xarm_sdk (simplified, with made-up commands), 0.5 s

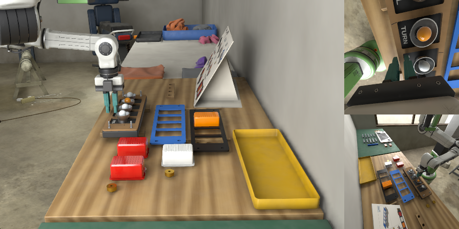R 440 346 60, 0 0 -100, 98 19 0, 17. Base. Camera 937 -939 533, -20 92 -35, 98 20 -3
arm.set_servo_cartesian([440.4, 345.9, 59.6, 179.8, 0.2, 100.7])
arm.set_gripper_position(152)
base.move(0.0, 0.0, 0.0)

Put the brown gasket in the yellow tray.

arm.set_servo_cartesian([440.9, 345.2, 53.7, 179.8, 0.1, 100.7])
arm.set_gripper_position(0)
base.move(0.1, -0.1, 0.0)
